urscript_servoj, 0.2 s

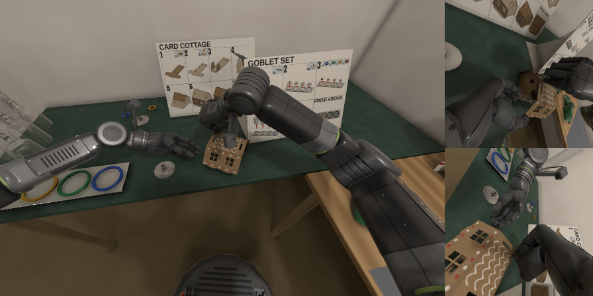R joints 82 15 -60 100 56 -80 -12, 537 48 118, 39 -14 -91, 23 97 -5, 0, tips 21 44 80, 19 39 121, 6 43 74, -10 40 66, -22 39 59. L joints 73 64 -73 107 123 -41 55, 471 120 83, -34 -92 -21, -81 17 56, 41, tips 14 -18 124, 21 -75 125, 4 -75 125, -13 -75 122, -27 -78 109. Torso joints 176. Base. Head 3 40. Camera 164 6 472, 64 4 -77, 5 -100 -1
servoj([1.4310, 0.2650, -1.0499, 1.7464, 0.9790, -1.4038, -0.2046]) # right
rq_move(255) # right
set_thumb([0.021, 0.044, 0.080]) # right
set_index([0.019, 0.039, 0.121]) # right
set_middle([0.006, 0.043, 0.074]) # right
set_ring([-0.010, 0.040, 0.066]) # right
set_little([-0.022, 0.039, 0.059]) # right
servoj([1.2719, 1.1113, -1.2777, 1.8672, 2.1466, -0.7166, 0.9603]) # left
rq_move(146) # left
set_thumb([0.014, -0.018, 0.124]) # left
set_index([0.021, -0.075, 0.125]) # left
set_middle([0.004, -0.075, 0.125]) # left
set_ring([-0.013, -0.075, 0.122]) # left
set_little([-0.027, -0.078, 0.109]) # left
set_torso([0.176])
set_base([0.000, 0.000, 0.0000])
set_head([0.0534, 0.6994])

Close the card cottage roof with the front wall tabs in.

servoj([1.4404, 0.2649, -1.0442, 1.7481, 0.9887, -1.4157, -0.2024]) # right
set_index([0.019, 0.039, 0.120]) # right
set_middle([0.006, 0.044, 0.074]) # right
set_little([-0.022, 0.039, 0.060]) # right
servoj([1.2783, 1.1077, -1.2735, 1.8577, 2.1507, -0.7269, 0.9607]) # left
rq_move(145) # left
set_thumb([0.015, -0.018, 0.124]) # left
set_base([0.000, 0.000, 0.0003])
